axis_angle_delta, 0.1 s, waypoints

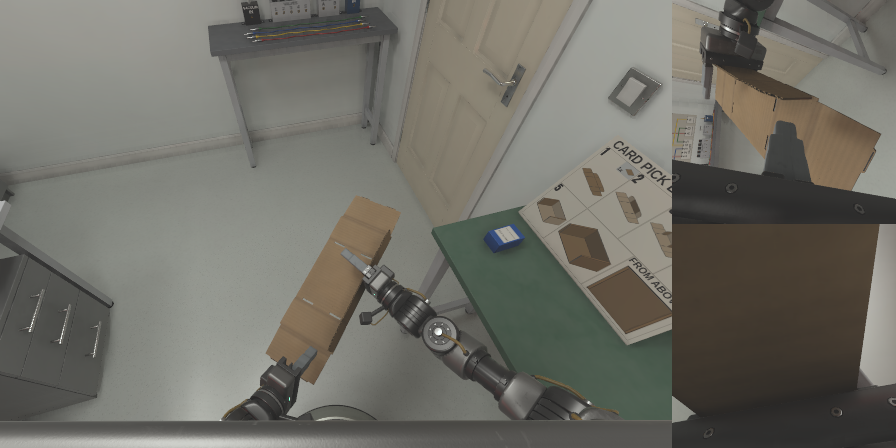R 523 -34 930, 71 70 -1, -18 19 97, 73. L 301 56 901, 76 -51 -41, -38 16 -91, 0. Base. Head 0 53. Camera 124 0 1620, 60 0 -80, 0 -100 0

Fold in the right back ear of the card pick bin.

right position: -0.1 -0.2 -0.1; rotation: 0.12 -0.12 -0.98 4.1; gripper: 6.0
left position: -1.7 -3.4 -0.6; rotation: 0.77 0.64 0.00 1.0
head: 0.6 -0.2
